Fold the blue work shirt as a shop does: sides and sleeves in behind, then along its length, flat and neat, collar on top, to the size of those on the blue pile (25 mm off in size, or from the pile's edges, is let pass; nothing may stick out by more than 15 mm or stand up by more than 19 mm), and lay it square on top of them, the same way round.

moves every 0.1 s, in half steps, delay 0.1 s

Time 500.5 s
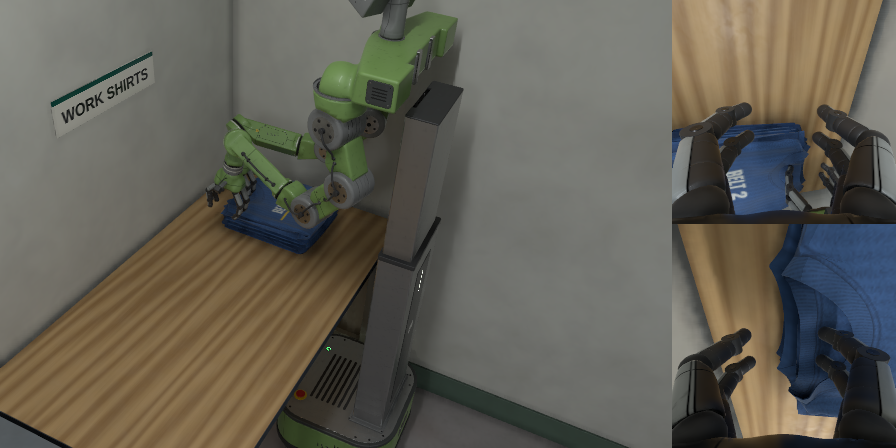C537 R438837727494600503592507461074t518456646i518546647m482546647r482456646e517774710 L438815670484599507409483539073t518544646i518456647m482456647r482544647e507774620

R494502502i500497500
R497500503
R497500503i500496500m500495500
hold
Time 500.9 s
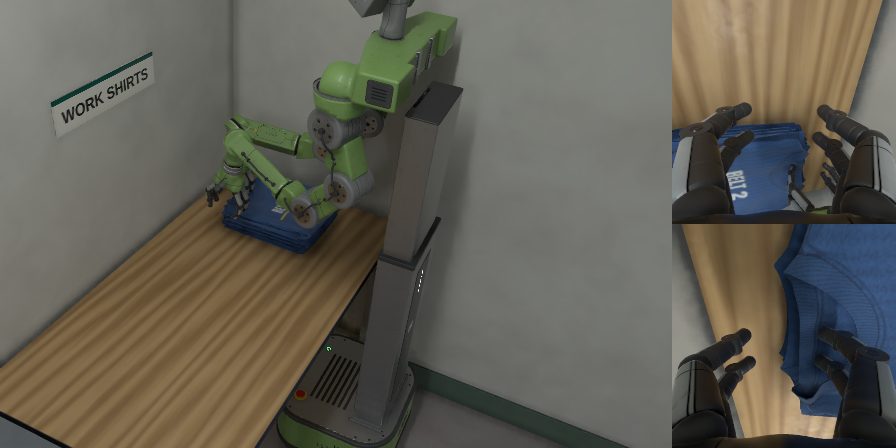C537 R437837727494600503592507461074t518456646i518545647m482544647r482456646e516773710 L438815670484599507409483539073t518544646i518456647m482456647r482544647e507774620

R498500501
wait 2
Ri500496500
R498500501
R496500501
R494500502i500496500
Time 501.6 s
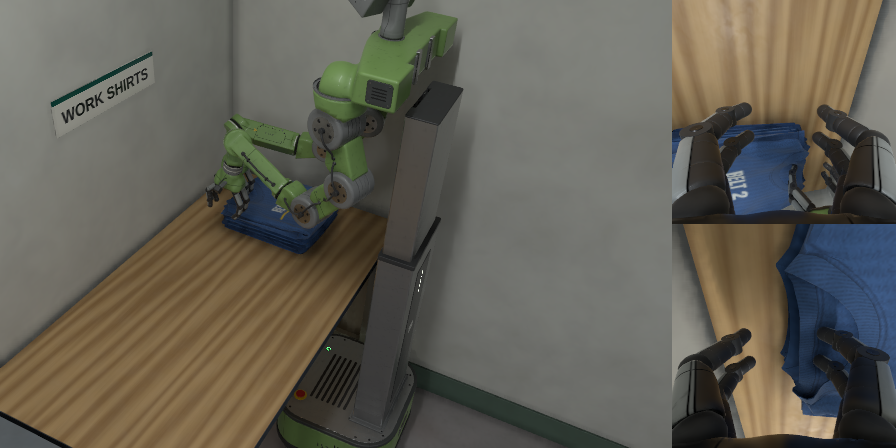C537 R436837727494600503592507461073t518456646i518544646m482544646r482456646e516773710 L438815670484599507409483539073t518544646i518456647m482456647r482544647e507774620

R493500504
R493500504
R494500502
R494500502m500497500
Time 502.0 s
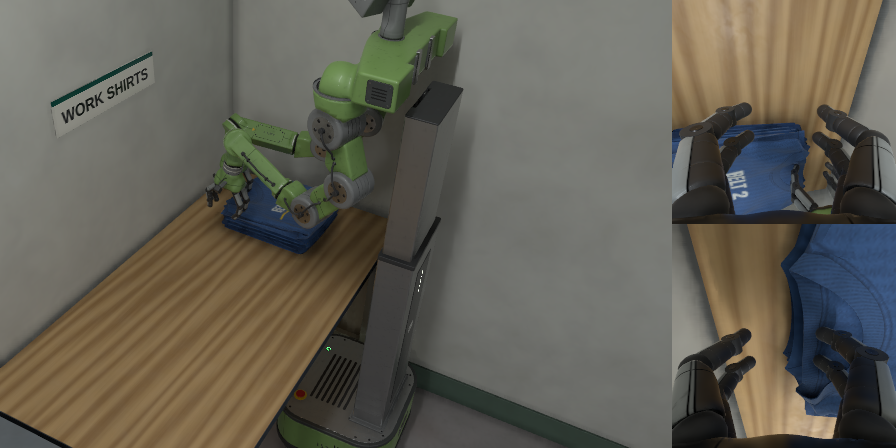C537 R435837727494600503592506461072t518456646i518543646m482544646r482456646e515773711 L438815670484599507409483539073t518544646i518456647m482456647r482544647e507774620

Ri500497501m500497501
Ri500498501m500498501
R500500500
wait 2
R500496500i500499500m500498500 L501500502500496500500
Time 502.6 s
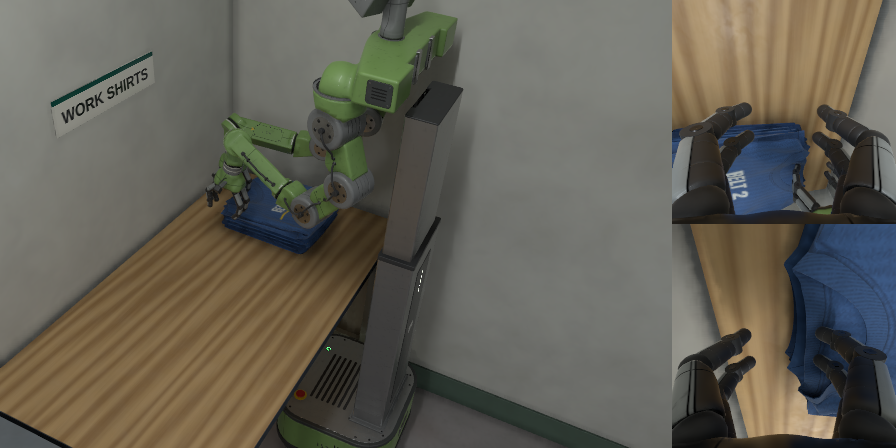C537 R434837728494600503592507461072t518456646i518543647m482544647r482456646e514772711 L438815670484599507409483539073t518544646i518456647m482456647r482544647e507774620

R500488500 L497500505500494500500
R500478500 L497500509499492498500
R502472499i500500499m500500499 L499500511499490498500
R502470499i500501499m500502499 L500502513499488498500
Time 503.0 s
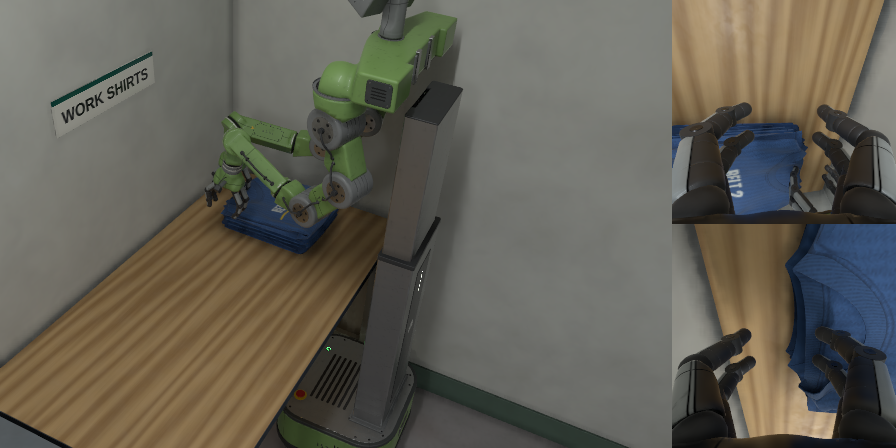C537 R434834728493600503592507461071t518456646i518543647m482542647r482456646e514772711 L437816671485599506407484534073t518544646i518456647m482456647r482544647e505774621

R504468501 L499502517499486498500
R510468505501500502500m500502500 L496504520499484498500
R516470510i500501500 L494504521499484498500
R526470517501500504500 L494506523499482498500
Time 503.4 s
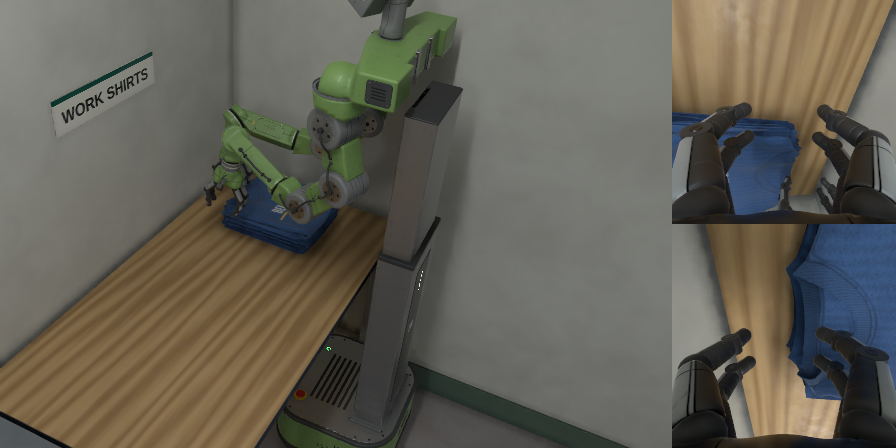C537 R435827729492600504592509461072t518456646i518544646m482544646r482456646e516772711 L436817675486599503404486523073t518544646i518456647m482456647r482544647e502773625

R536470523503500503500 L495506525501480496500
R544470527503500503500 L495506526501480496500
R548472529501500504500 L495508526499478498500
R550474529501500504500 L495510526499478498500
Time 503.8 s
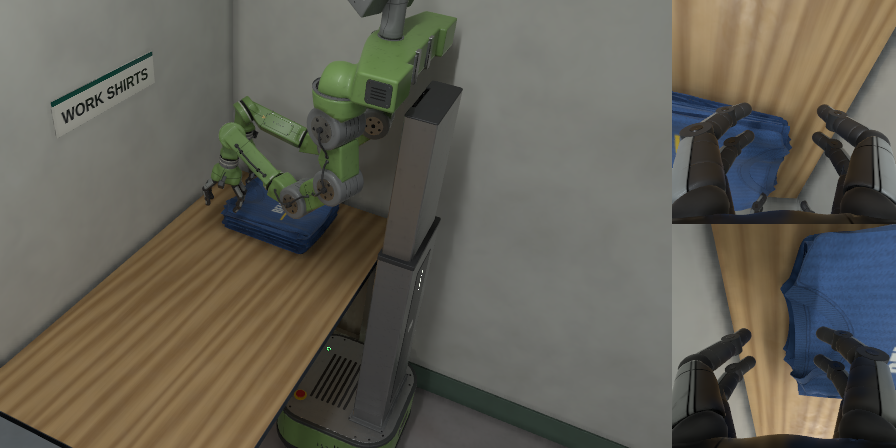C537 R443820734489599505591512461072t518456646i518544646m482545646r482456646e525774711 L434818681489599501401489508073t518544646i518456647m482456647r482544647e497772630

R549474525501500504500 L495510526501478498500
R547476517503500503500 L495510526501480498500
R543478512503500503500 L497510526501480498500
R543480510501500504500 L497512526501480498500
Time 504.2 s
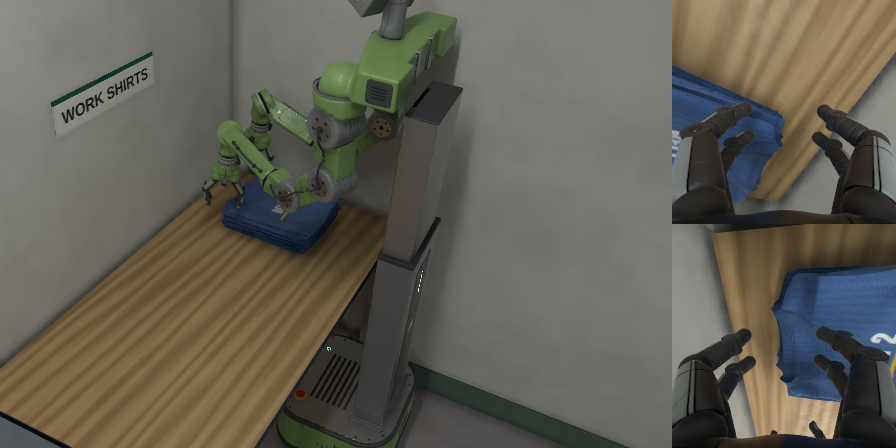C537 R454815739485599506591516461072t518456646i518544646m482545646r482456646e534776710 L433821687491600499401491492073t518544646i518456647m482456647r482544647e493771635

R542482508 L497512524502482499500
R539484505502500501500 L498510521502484499500
R537488504503500503500 L499510517501486498500
R532488501 L498510515500488500500
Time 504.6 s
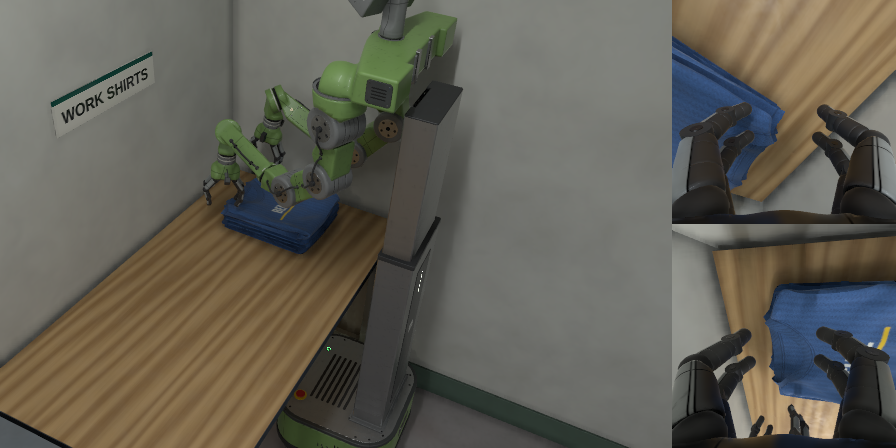C537 R462811741482598508590520462072t518456646i518544646m482545646r482456646e542777708 L432824693492600498403492478073t518544646i518456647m482456647r482544647e491771639

R527490500501500502500 L500508513500490500500
R521494500 L501506510502492499500
R515496500 L500504508502494499500
R510498497
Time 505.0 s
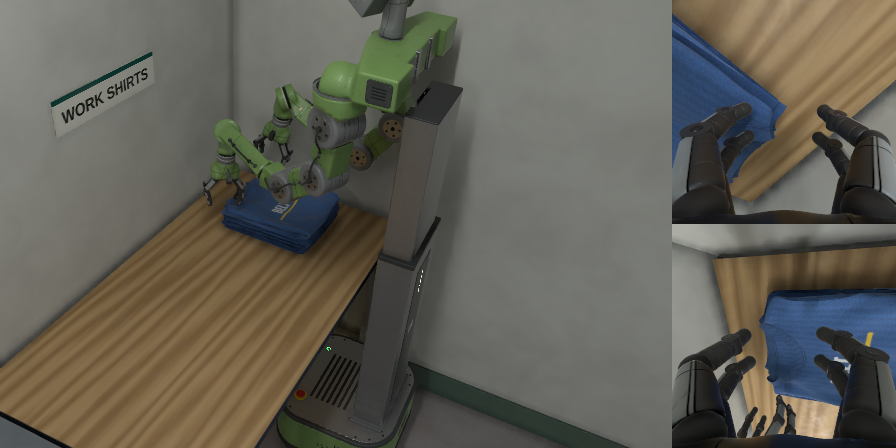C537 R467810741480598508590521462072t518456646i518544646m482545646r482456646e545777707 L432826696493600498405493471073t518544646i518456647m482456647r482544647e489770641

hold
hold
R502498499
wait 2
L500500500
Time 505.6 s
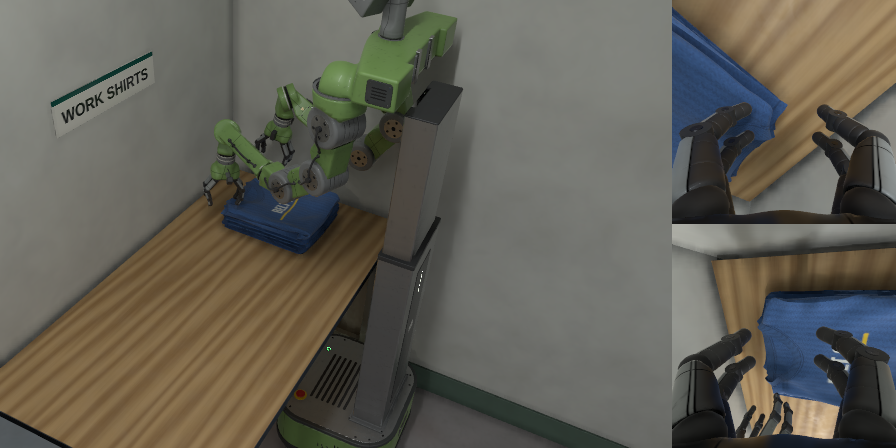C537 R468809741481598508590521462072t518456646i518544646m482545646r482456646e546777707 L432826696493600498405493471073t518544646i518456647m482456647r482544647e489770641

L498504501
L498506501
L496510501
L497514503
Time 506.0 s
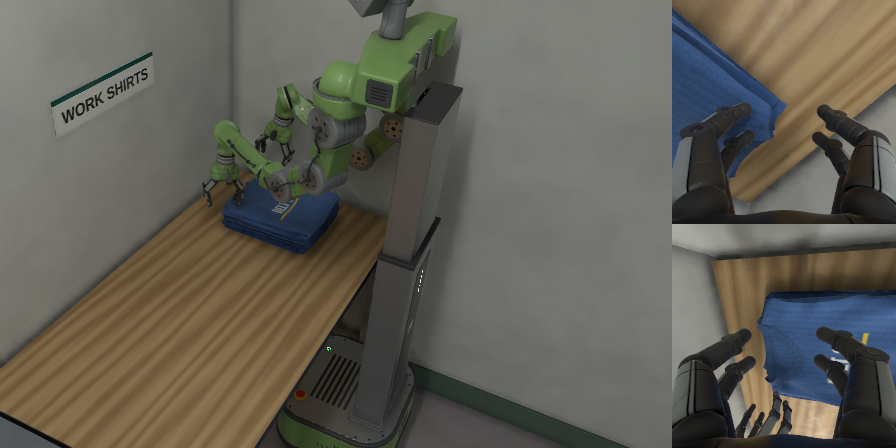C537 R468809741481598508590521462072t518456646i518544646m482545646r482456646e546777707 L431828697493600498405493471073t518544646i518456647m482456647r482544647e489770642

L496516501
L496516501
L500518500
L502518499
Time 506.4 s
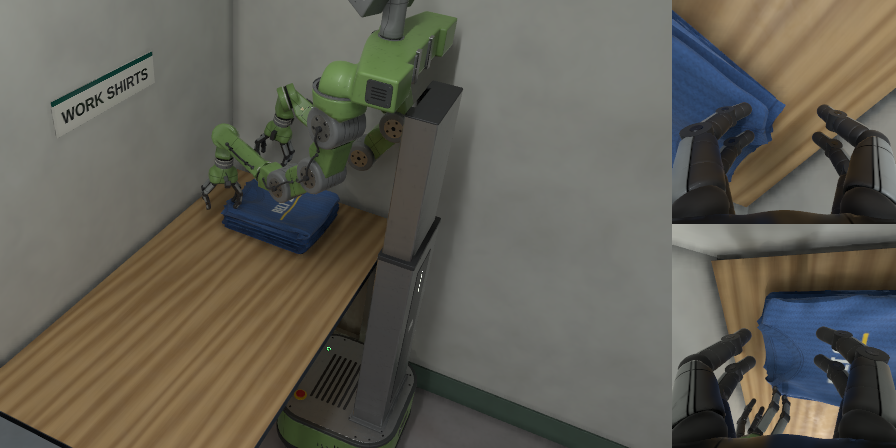C537 R468809742481598508590521462072t518456646i518544646m482545646r482456646e546777707 L430832697494600498405493471073t518544646i518456647m482456647r482544647e488770642

L502516499
L501514498
L501512498
L501508498
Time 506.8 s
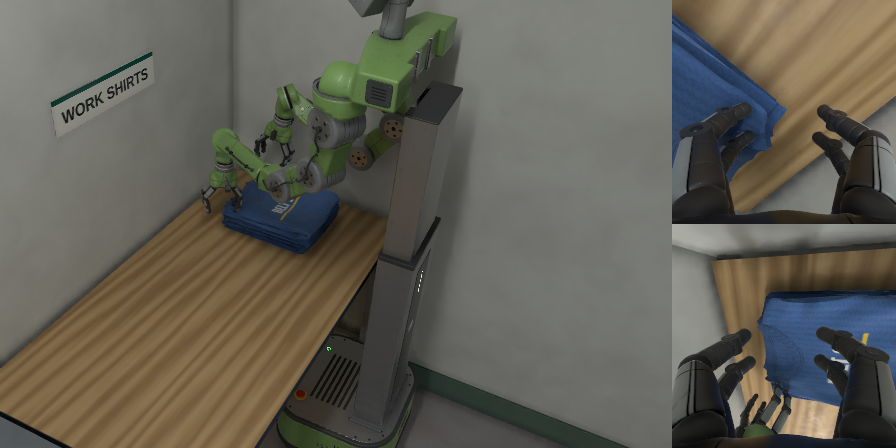C537 R468809741481598508590521462072t518456646i518544646m482545646r482456646e546777707 L430835697493600498405493471073t518544646i518456647m482456647r482544647e488771642

L501506498
hold
hold
hold
L499502496
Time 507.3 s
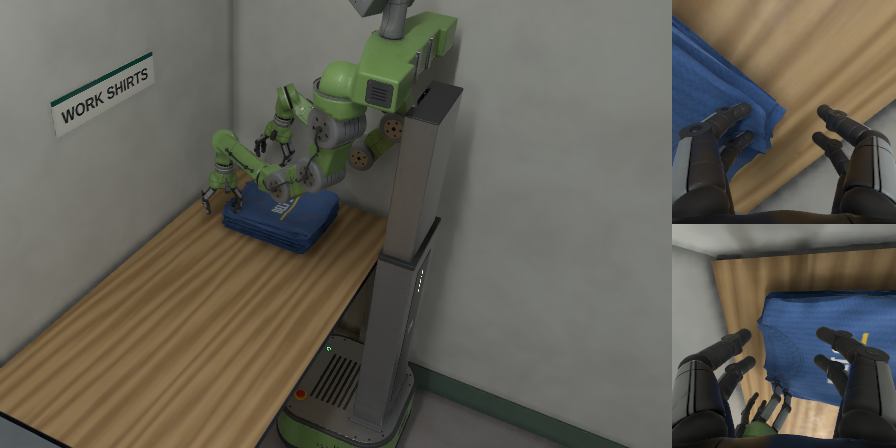C537 R468809741481598508590521462072t518456646i518544646m482545646r482456646e546777707 L430836697494600498405493470073t518544646i518455646m482456647r482544647e488771643

L498502494
L498502494i500501500
L496502495
L496502493i500502500
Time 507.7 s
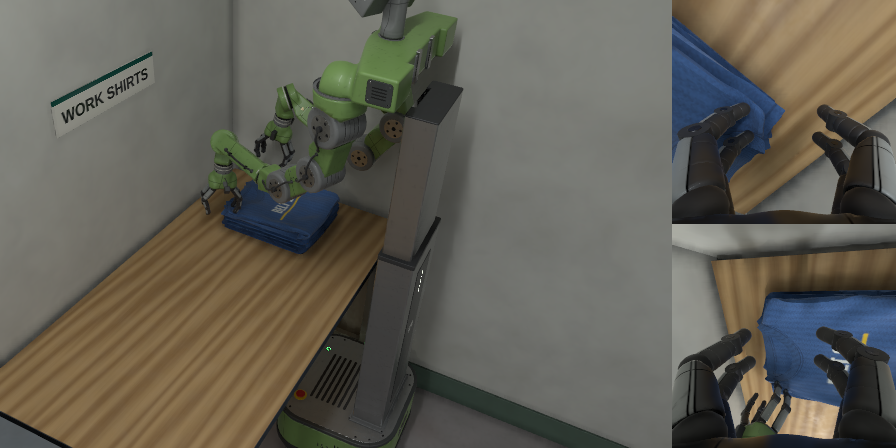C537 R468809742481598508590521462072t518456646i518544646m482545646r482456646e546777707 L430836697494600498405494470074t518544646i518454646m482455647r482544647e487771643

L493502492i500503500
L494502493m500501500
L494502493
L493502492i500504501m500502500
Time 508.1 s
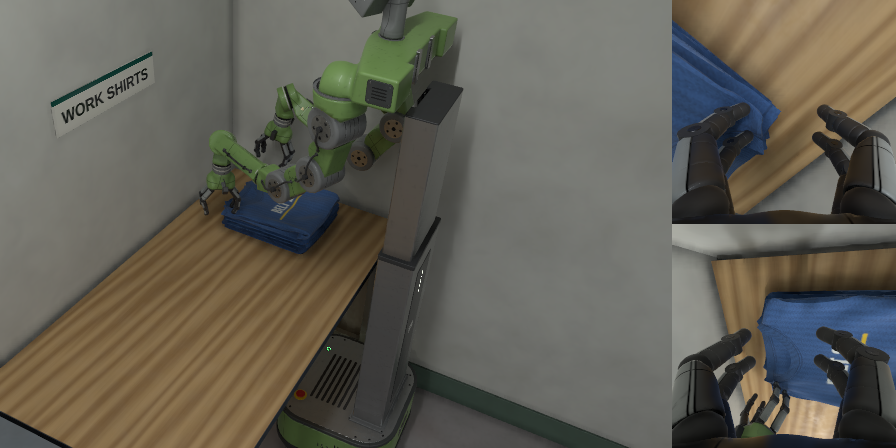C537 R468809742481598508590521462072t518456646i518544646m482545646r482456646e546777707 L428836696494600498405494471074t518544646i518454646m482454646r482544647e487771642

L493502492
L494500493m500503500
L494500493
L496502493i500505500
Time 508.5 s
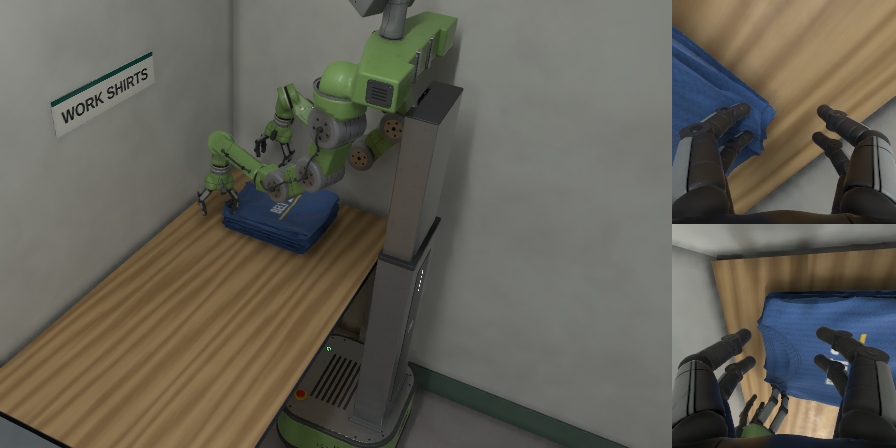C537 R468809742481598508590521462072t518456646i518544646m482545646r482456646e546777707 L427836695494600498405494470073t518544646i518455647m482455646r482544647e486770642

L496502495m500503500
L496500495
Li500502500m500504501
hold
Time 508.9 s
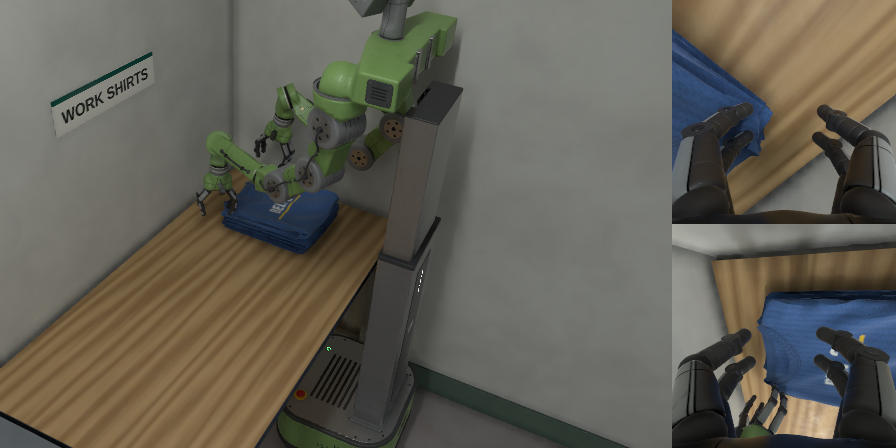C537 R468809742481598508590521462072t518456646i518544646m482545646r482456646e546777707 L426836695494600498405494471071t518544646i518457647m482455647r482544647e486770642

Li500501500
hold
Li500500499m500505500
L501494498
L501484498
L499476498i500499500
R501498498 L501470498m500500499
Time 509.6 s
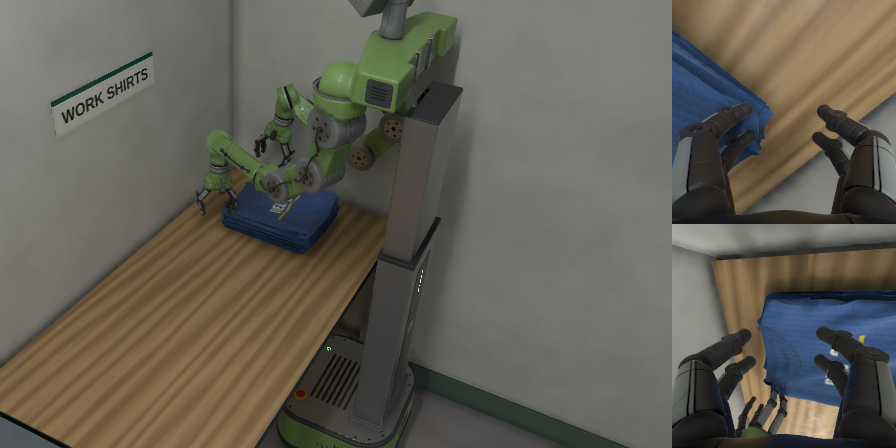C537 R468810742481598508590521462072t518456646i518544646m482545646r482456646e546777707 L426834695493600498405493471071t518544646i518457646m482458647r482544647e486770642

L504468499501504502500m500497500
L504470501499508502500
L506472500499512502500
L511476501499516502500m500499500
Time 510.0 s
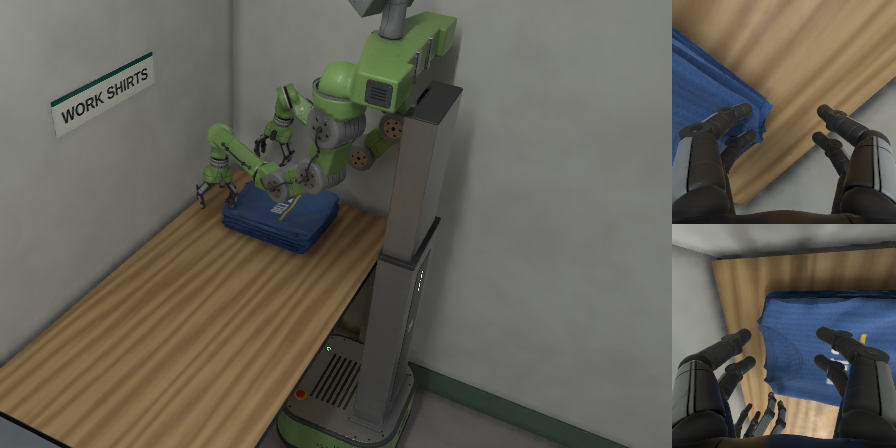C537 R468809741481598508590521462072t518456646i518544646m482545646r482456646e546777707 L426827695492600498404492475072t518544646i518457646m482457647r482544647e487769641

L516476504499518502500
L523476506499520502500
L527478506499522502500
L530480508499522502500
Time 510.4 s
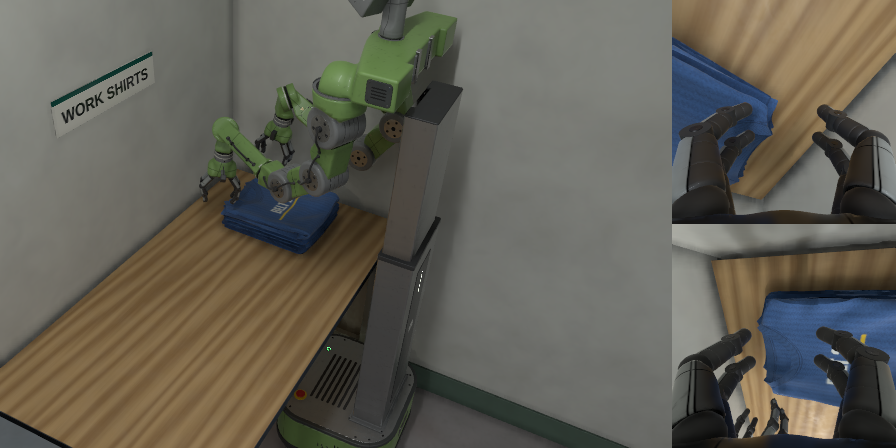C537 R468809741481598508590521462072t518456646i518544646m482545646r482456646e546777707 L430822696489599499401489489072t518544646i518457646m482456647r482544647e490770641

L530478508499522504500
L531480507499522504500
L528480504501522504500
L528478504501522504500
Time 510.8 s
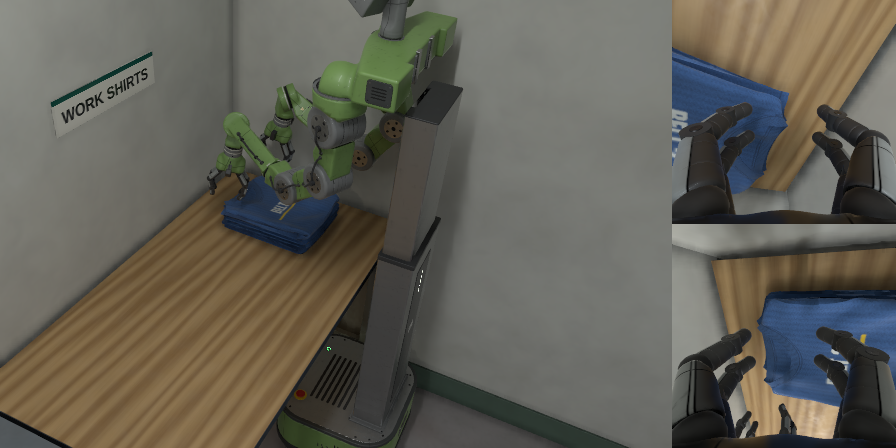C537 R468809741481598508590521462072t518456646i518544646m482545646r482456646e546777707 L437818698486599501401486506072t518544646i518457646m482456647r482544647e495770639

L528480504501520504500
L530482503499520504500
L530482502499520504500
L527484500501518504500
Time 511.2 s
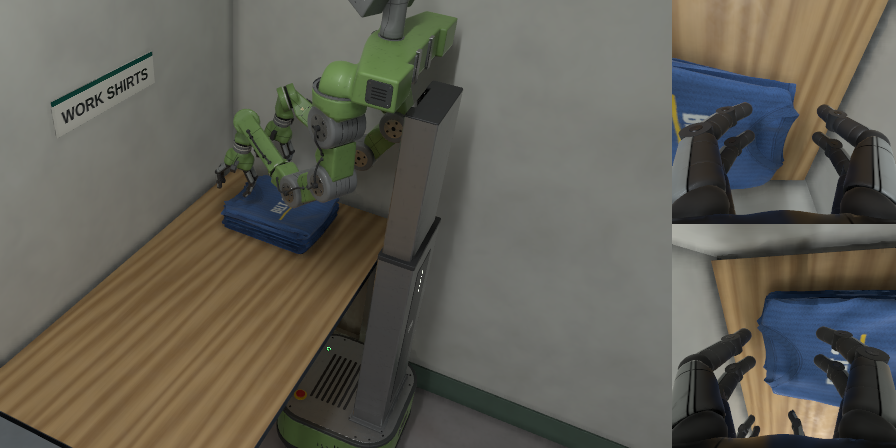C537 R468809741481598508590521462072t518456646i518544646m482545646r482456646e546777707 L443814699483598503404483522072t518544646i518457646m482456647r482544647e499771637

L525486501501516504500
L523488501501514504500
L521490500501512502500
L516492499501510502500
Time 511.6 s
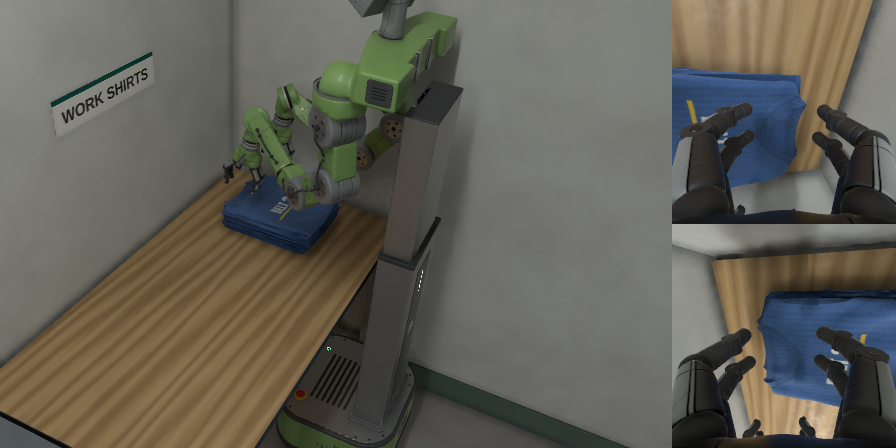C537 R468809741481598508590521462072t518456646i518544646m482545646r482456646e546777707 L448811700481598507408480533072t518544646i518457646m482456647r482544647e502771634

L515494500501508502500
L512494498
L508496498500502500500
hold
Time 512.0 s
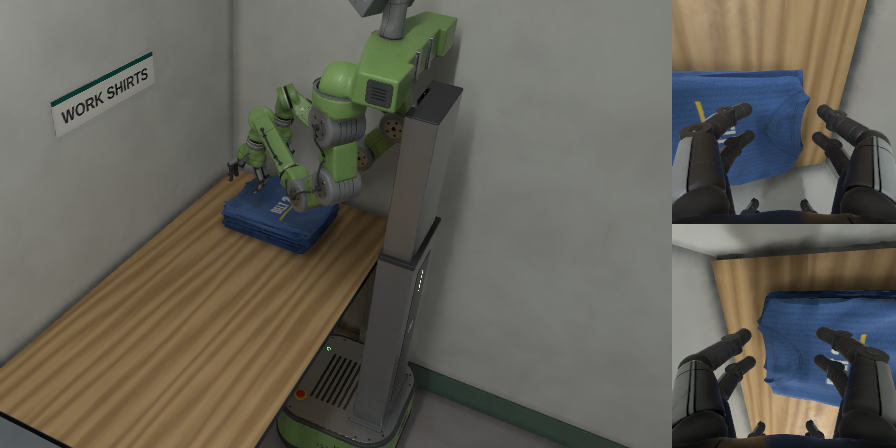C537 R468809741481598508590521462072t518456646i518544646m482545646r482456646e546777707 L450809700480598508410478537072t518544646i518457646m482456647r482544647e503771633

hold
hold
B494500500
B483500500
